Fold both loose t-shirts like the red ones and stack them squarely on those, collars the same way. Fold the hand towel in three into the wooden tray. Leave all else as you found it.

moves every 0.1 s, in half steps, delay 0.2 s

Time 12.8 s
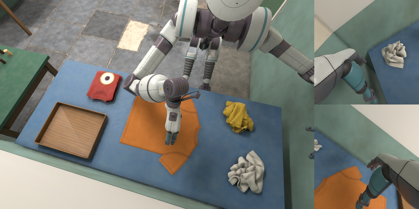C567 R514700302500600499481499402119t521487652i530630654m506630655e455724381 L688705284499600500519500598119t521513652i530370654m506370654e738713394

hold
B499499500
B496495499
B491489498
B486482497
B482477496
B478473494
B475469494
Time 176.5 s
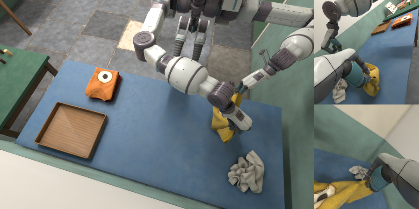C567 R587692302511599490574485434000t513550651i525562654m509555579e476656399 L613704359488599493582514556000t522452652i528433654m509444579e725668451

R440466512498502498500 L491454482500506504500
R439468516498502498500e443490522 L491456482498506504500
R439468516500502498500e445486524 L491458480498506504500e491498472
R437470516500502498500e443488524 L491458478498506502500e489496472
R439470514498502498500e445490524 L491458476498506504500e489492470
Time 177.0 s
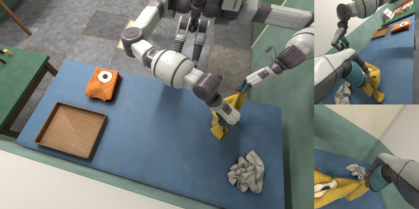C567 R572684306513598487572482433000t513550651i525562654m509555579e462654404 L611693354485599492585517550000t522452652i528433654m509444579e723668445

R438476514498502498500e447496526 L491462476e489496470
R439474514500504498500e449496526 L491460476498504504500e487496470
R441472516500502498500e449494526 L489462476498506504500e487494470
R443472516498502498500e453496528 L491462476e487494470
R441472514498502498500e455496529 L491462476498504502500e487494470
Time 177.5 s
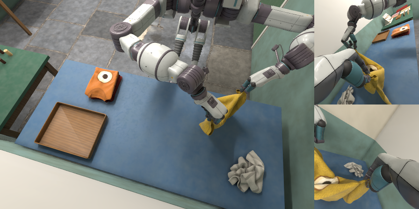C567 R556677309515598485570479431000t513550651i526562654m509555579e449652411 L608682348482598491586521546000t522452652i528433654m509444579e720666437

R443476514500502498500e457498529 L491464478498504502500e487494472
R445476514500502498500e459498529 L491466478498506504500e487494472
R447478514498502498500e463498527 L493466478e487494474
R450478512498502498500e465498527 L493468478498504502500e487494474
R452478512498502498500e467498525 L491468480498504502500e487494474
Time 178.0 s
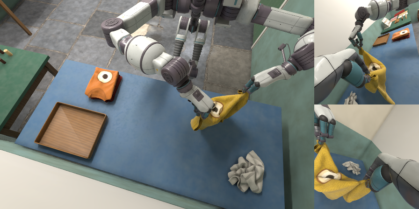C567 R542670313516597483568476431000t513550651i526562654m509555579e438651418 L606673342479597490588523542000t522452652i528433654m509444579e716665430

R454478512500502498500e469498527 L491470482498504504500e487494476
R456480513500502498500 L493470482498504504500e487494480
R462482509 L495474484498504502500e489494484
R474488505 L496482490
hold
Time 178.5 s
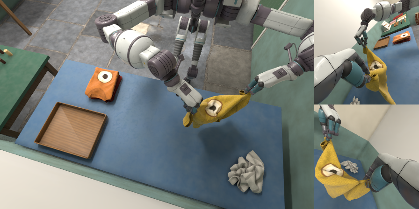C567 R531665316518597481566474430000t513550651i526562654m509555579e430651425 L604665337476597490589526538000t522452652i528433654m509444579e713663424

hold
hold
hold
hold
R502500500
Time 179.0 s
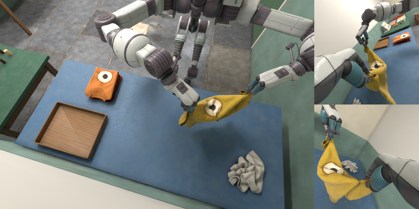C567 R530664316518597482567475430000t513550651i526562654m509555579e430651425 L604665337476597490589526538000t522452652i528433654m509444579e713663424

hold
hold
hold
hold
hold
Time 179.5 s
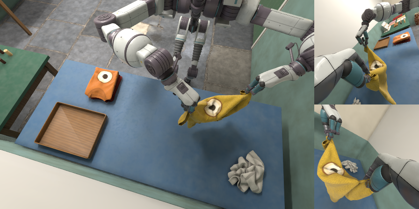C567 R530664316518597482567475430000t513550651i526562654m509555579e430651425 L604665337476597490589526538000t522452652i528433654m509444579e713663424

hold
hold
hold
hold
hold
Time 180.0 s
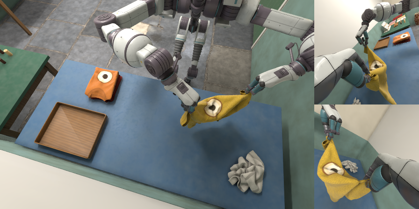C567 R530664316518597482567475430000t513550651i526562654m509555579e430651425 L603665337476597490589526538000t522452652i528433654m509444579e713663424

hold
hold
hold
hold
hold
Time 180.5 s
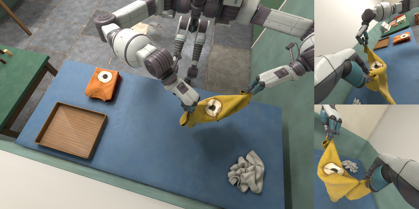C567 R530664316518597482567475430000t513550651i526562654m509555579e430651425 L603665337476597490589526538000t522452652i528433654m509444579e713663424

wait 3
R484496497498502500500 L490494488
R470492495496504500500 L479490475498498502500
R458488493496504500500 L471486469496498502500
R456488493496504500500 L467486467496498502500
R454486494496506500500 L469482465494496502500
R454486494496506500500e481494519 L467482463
R452484494496506500500 L467482461494496502500
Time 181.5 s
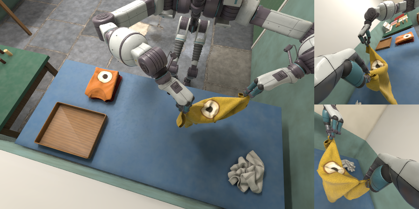C567 R522662315517596478564472429000t513550651i526562654m509555579e426651429 L598662330475596487588528539000t522452652i528433654m509444579e707662416

R450482492496504500500 L465482461494496502500e471486469
R448484492496506500500 L463482459494496502500
R446484492496506502500 L463482457494496502500
R448484492494506502500 L461486457494496502500
R446486490494506502500 L463488457494496502500
